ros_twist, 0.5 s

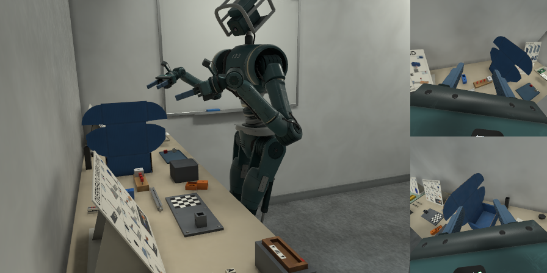R 446 -288 408, 81 51 -30, 53 -85 0, 66. L 445 286 405, 81 -50 -30, -53 -85 0, 66. Base. Camera 762 1498 526, -31 -93 -22, -95 32 -3

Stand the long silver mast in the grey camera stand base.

right_twist: {linear: {x: 0.000, y: 0.000, z: 0.000}, angular: {x: 0.00, y: 0.00, z: 0.00}}
right_gripper: {position: 0.065}
left_twist: {linear: {x: 0.000, y: 0.000, z: 0.000}, angular: {x: 0.00, y: 0.00, z: 0.00}}
left_gripper: {position: 0.065}
cmd_vel: {linear: {x: 0.070, y: 0.127}, angular: {z: -0.016}}
